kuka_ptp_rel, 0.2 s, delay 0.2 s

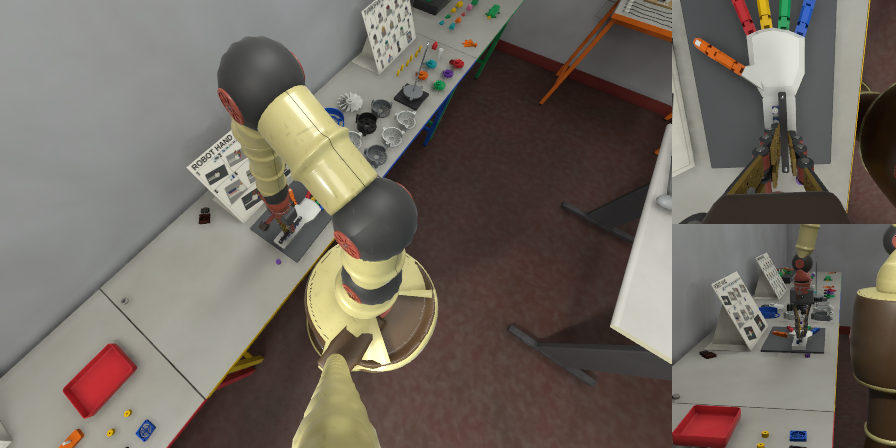R joints 6 9 49 111 0 11 79, 397 -37 66, 0 0 -100, -100 -8 0, 11. Torso joints 255. Camera 14 145 973, 26 -31 -91, -77 -64 0

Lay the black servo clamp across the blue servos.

PTP_REL {A1 0.00, A2 -0.01, A3 0.05, A4 0.03, A5 -0.01, A6 -0.07, A7 0.01}
GRIP(0.0)
